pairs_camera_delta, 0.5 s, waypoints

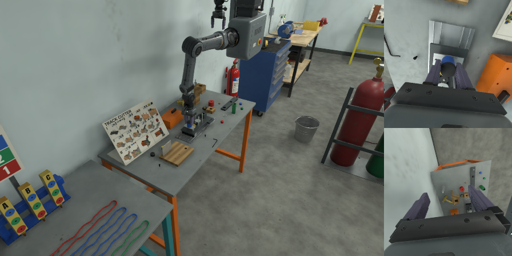R 222 -862 2092, 1 82 57, 84 31 -46, 94. L -20 -39 1764, 2 82 58, -83 -31 46, 36. Base. Camera 1079, -1 -82 -57

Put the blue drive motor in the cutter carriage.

R: position x=+0 y=+0 z=+0 | L: position x=+0 y=+4 z=+3 rotation rx=+0.0 ry=+0.3 rz=+0.2 grip=-35 | base forward=+0 left=+0 turn_left=+0.0
